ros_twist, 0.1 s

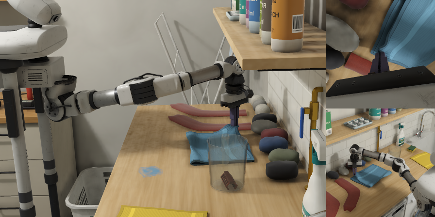R 899 30 58, 0 1 -100, -67 -74 0, 3. Camera 748 -1778 628, -6 96 -27, 100 6 -4

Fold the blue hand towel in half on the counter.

twist: {linear: {x: 0.006, y: 0.024, z: -0.072}, angular: {x: 0.00, y: 0.00, z: 0.00}}
gripper: {position: 0.000}
